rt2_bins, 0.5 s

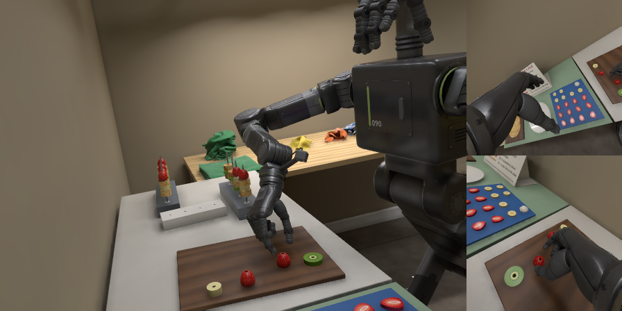R 438 42 68, -13 35 -93, 94 34 0, 26, tips 14 18 124, 15 75 125, 6 44 74, -10 40 66, -21 39 60. L 362 329 483, 0 0 -100, -100 1 0, 96, tips 15 12 123, 21 -106 124, 4 -106 125, -13 -107 122, -28 -104 102. Base. Camera 785 761 480, -33 -91 -23, -92 37 -13

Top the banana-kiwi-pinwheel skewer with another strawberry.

0 128 128 102 128 128 128 185 128 128 128 128 128 128 128 128 128 128 128 128 128 128 128 128 128 128 128 128 128 0 128 128 128 128 128 128 128 128 128 128 128 128 128 128 128 128 128 128
